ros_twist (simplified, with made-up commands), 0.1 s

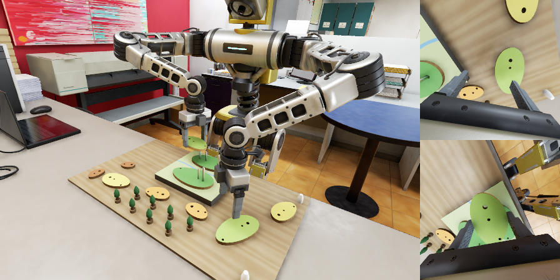R 267 -64 116, 0 -1 -100, -95 30 0, 72. L 433 187 70, 0 -1 -100, 63 77 -1, 93. Base. Camera 894 417 496, -76 -50 -43, -56 82 4

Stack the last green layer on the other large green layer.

right_twist: {linear: {x: -0.030, y: 0.145, z: 0.008}, angular: {x: 0.00, y: 0.02, z: 0.86}}
right_gripper: {position: 0.063}
left_twist: {linear: {x: 0.052, y: 0.140, z: -0.028}, angular: {x: 0.00, y: 0.02, z: 0.68}}
left_gripper: {position: 0.093}
cmd_vel: {linear: {x: 0.000, y: 0.000}, angular: {z: 0.00}}
